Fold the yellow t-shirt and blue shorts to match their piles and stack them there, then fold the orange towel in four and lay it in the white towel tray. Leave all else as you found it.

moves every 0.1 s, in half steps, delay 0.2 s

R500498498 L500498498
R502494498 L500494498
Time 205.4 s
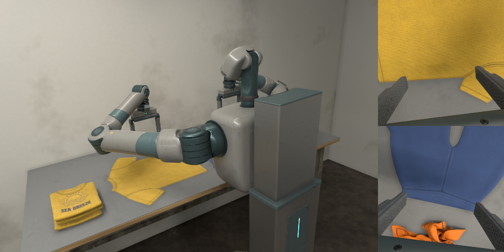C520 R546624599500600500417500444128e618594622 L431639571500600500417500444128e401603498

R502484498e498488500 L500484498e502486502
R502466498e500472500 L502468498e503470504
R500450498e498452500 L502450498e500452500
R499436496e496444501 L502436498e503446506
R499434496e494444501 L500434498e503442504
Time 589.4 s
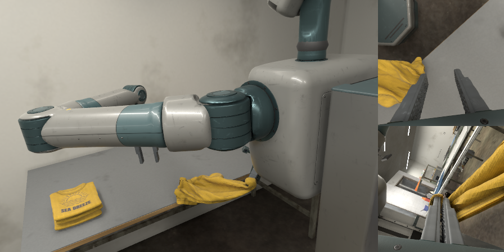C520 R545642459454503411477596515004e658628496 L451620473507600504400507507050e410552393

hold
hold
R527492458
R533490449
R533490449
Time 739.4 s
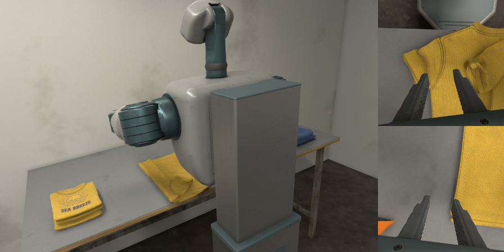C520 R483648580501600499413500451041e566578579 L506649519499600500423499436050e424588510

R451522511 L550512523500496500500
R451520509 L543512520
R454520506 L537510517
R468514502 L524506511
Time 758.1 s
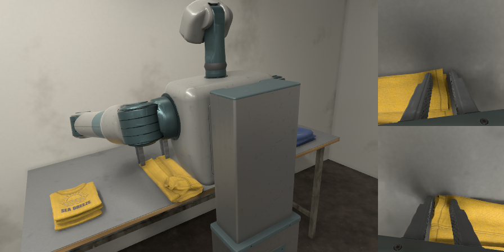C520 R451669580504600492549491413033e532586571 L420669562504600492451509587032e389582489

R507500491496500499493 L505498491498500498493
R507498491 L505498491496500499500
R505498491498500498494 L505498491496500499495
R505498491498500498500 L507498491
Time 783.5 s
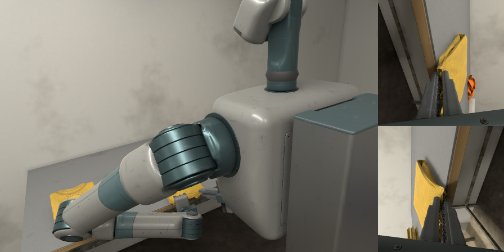C520 R498668488433533566517594470006e600626504 L474668475478532592483406529006e411621395

R502462498494500497500e492478517 L502464498494500497500
R499454504489500493500 L497454505489500493500e482462517
R495452509487500494500 L495452507487500494500e478456519
R497464506 L497462506
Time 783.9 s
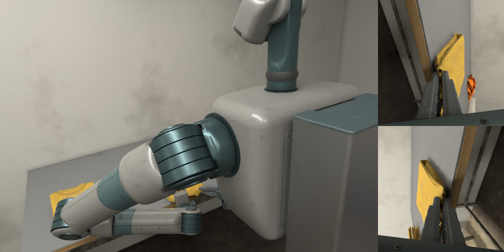C520 R498662488433536565518593467005e599624506 L474663475478536591481407532006e409618396

R498480502495500497500 L500480502495500497500
hold
hold
L500498498
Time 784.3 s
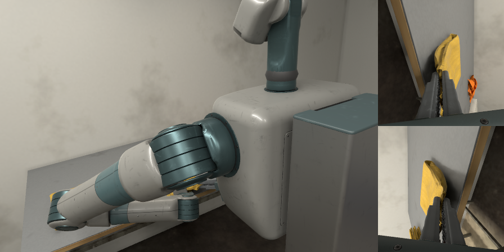C520 R498658489434541563521591463005e598620508 L474658476479540589479409536006e407614397

hold
R500496500498500500500 L500496500498500500500
R498490502496500499500 L499490504494500499500
R497484506491500495500 L497484506491500495500
R497480508489500493500 L495480509489500493500
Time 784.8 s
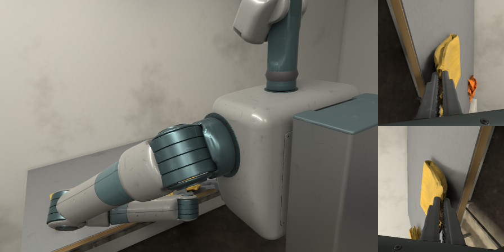C520 R498658489434542563521590462005e598620509 L474658476480541589479410537006e407613398

R495478511487500494500 L495478509487500494500
R495476511487500494500 L497476510487500492500
R495474511485500492500 L497472510485500492500
R495472511484500490500 L495470511484500490500
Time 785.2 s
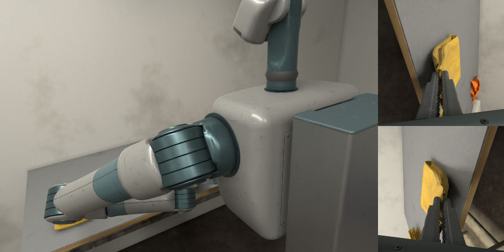C520 R497654491436548560525587456005e598615512 L473655478481548586475413543006e405608399

R493468511483500490500 L493468511483500490500
R493466511480500489500 L493468511481500491500e480440519
R493464511480500489500 L493466511480500489500e480434519
R495462509478500489500 L495462511478500489500
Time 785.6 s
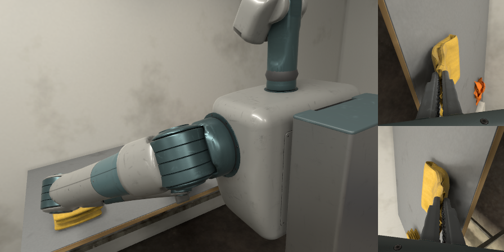C520 R495650493439558555529580448005e597608515 L471650480484557580471420552006e402600402

R497462506478500487500 L495460509478500487500
R497458506476500487500 L497458508476500487500
R497456506476500485500 L499458504476500487500
R497456506474500485500 L499456504474500485500
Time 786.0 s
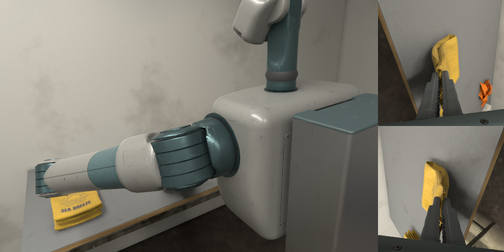C520 R494644495444568547535571439005e596599519 L470644482489568573465429561006e399589405

R499454504474500485500e495430521 L499454504474500485500
R499452504474500485500 L499450504474500485500
R498450500474500485500 L500450502474500485500
R500450500472500486500 L500450502472500484500
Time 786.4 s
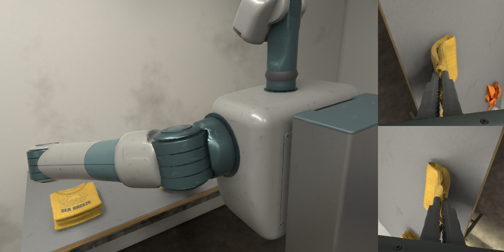C520 R494636496450579536540558429005e595588523 L470637483495579562460442571006e397577406

R500448498472500486500 L500448500472500484500
R502446498472500484500 L502446498472500484500
R503444494472500484500 L505442493472500484500e499436504
R506442487472500484500e495466507 L508440487473500483500e501440504
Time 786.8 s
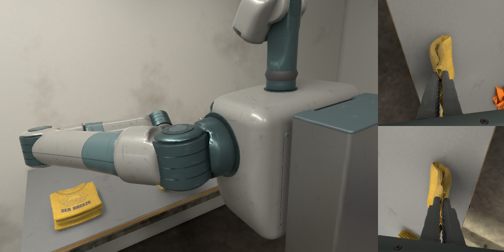C520 R494628497458588523545542421005e594578525 L470629483502588548455458579006e396566407

R511438478472500486500e495452507 L513436480474500485500
R516434470474500485500 L518434469474500485500
R521432463474500485500 L521436461474500485500
R524434454474500485500 L524436456474500485500
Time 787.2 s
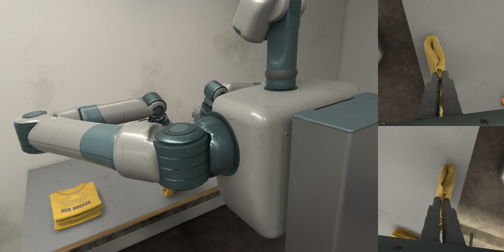C520 R495618494466594508548525416005e593570526 L471619480510593534452474584006e396556407

R526442452476500487500 L526444452474502485500
R528452452476500487500 L528452454476502487500
R528462454478500489500 L528462454478500489500
R526470454482500488500 L526470454483500490500
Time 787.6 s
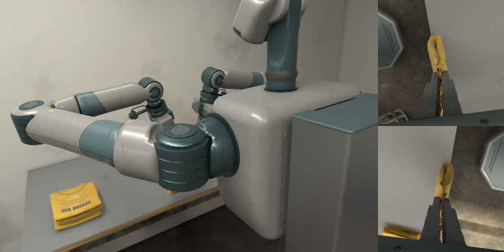C520 R499609487473596495549509413005e591564527 L475609473518596520451491587006e396550407

R526476454484500490500 L526474452485500492500
R526478454487500492500 L526478452487500492500e499488496
R528480452489500493500 L526480452487500494500e500488498
R528482452489500493500 L528484452489500493500e499490496
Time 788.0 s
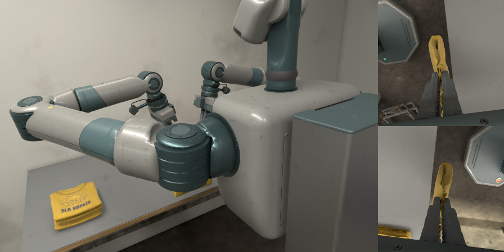C520 R503604479479597486549498413005e590561527 L479604466523597512451501587006e397548407

R528486452489498495500 L528486452489500493500
R526488454489498495500 L528488452489500493500
R526490454489500495500 L526490454489500495500
R524490456491500495500 L525492458491500495500
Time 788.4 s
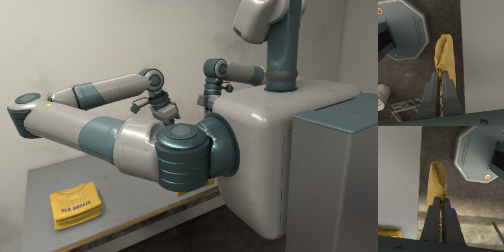C520 R508602472481596480549492413005e590560527 L484602458527596506451509587006e396546406

R525492458491500495500 L525492458491500495500
R523494461491500495500 L523494462
R521496465493500495500 L519494465494500497500
R520498469494500497500 L518496467494502497500
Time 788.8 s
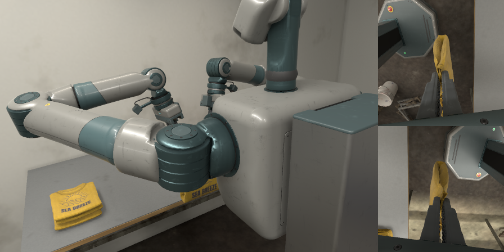C520 R512601465484596476549486414005e590560527 L488601451529596501451514586006e396545406

R515498476495500497500 L515496474
hold
L507498491498500498500
R503498495
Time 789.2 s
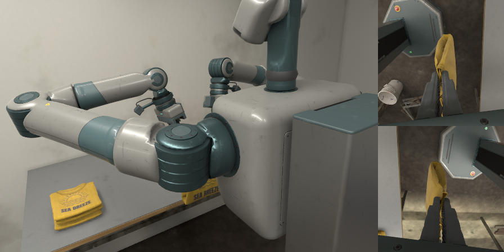C520 R514601461486595473548483414005e589560527 L490601447530595499452517586006e397545406

hold
hold
R502498498
hold
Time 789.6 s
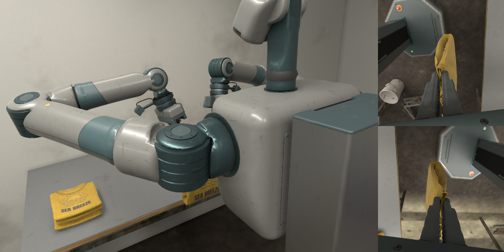C520 R514601460486595473548483414005e589560527 L490601446531595498452517586006e396546406

hold
hold
hold
hold
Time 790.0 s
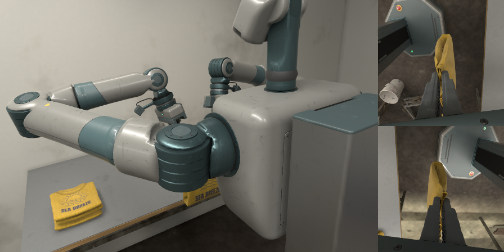C520 R514601460486595473548483414005e589560527 L490601446531595498452517586006e396546406

hold
hold
hold
hold
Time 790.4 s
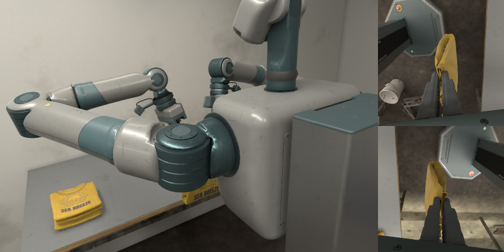C520 R514601460486595473548483414005e589560527 L490601446531595498452517586006e396546406

B502504500
B506511500
B510519500
B514526500
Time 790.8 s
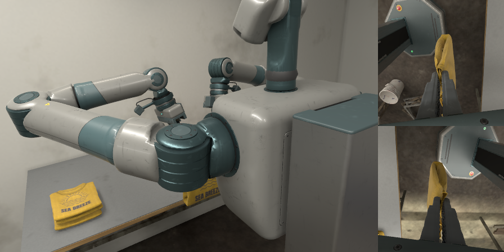C520 R513600460485595473548483414005e587560526 L489601446530595498451517586006e394545406

B518533500
B521539500
B524544500
B527548500
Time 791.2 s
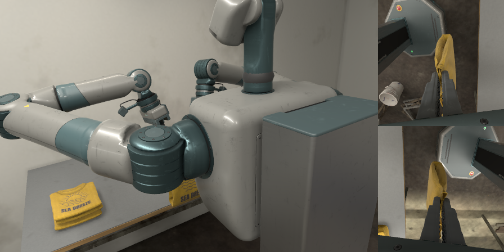C520 R496601460486595473548483414005e571560526 L472601446531595498451517586006e378546406

B529553500
B530556501
B532559501
B533560500
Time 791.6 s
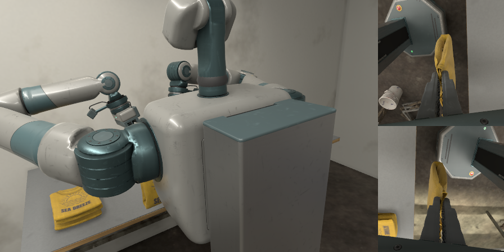C520 R470601460486595473548483414005e545560526 L446601446531595498451517586006e352546405

B533561500
B533561500
L502498498 B533560500
B532558500
